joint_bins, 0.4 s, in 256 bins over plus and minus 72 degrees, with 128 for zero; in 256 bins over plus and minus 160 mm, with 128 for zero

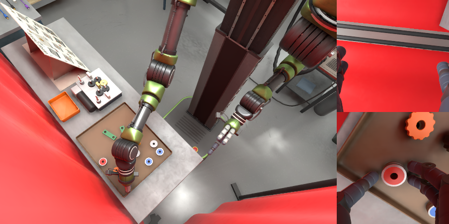R joints -20 31 59 17 -54 152, 663 23 871, -1 -1 -100, -74 -68 1, 41, tips 0 -29 145, 12 29 147, -12 29 147. L joints -7 -55 140 -10 -31 13, 360 216 1070, 100 0 7, 7 0 -100, 126, tips 0 75 145, 12 -74 147, -12 -74 147. Torso joints 696. Base. Camera 694 193 1857, -36 -24 -90, -67 74 7

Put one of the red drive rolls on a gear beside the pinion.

128 128 128 128 128 128 67 128 132 128 128 124 128 128 124 128 128 128 128 128 128 128 255 128 128 128 128 128 128 128 128 128 128 128 128 128
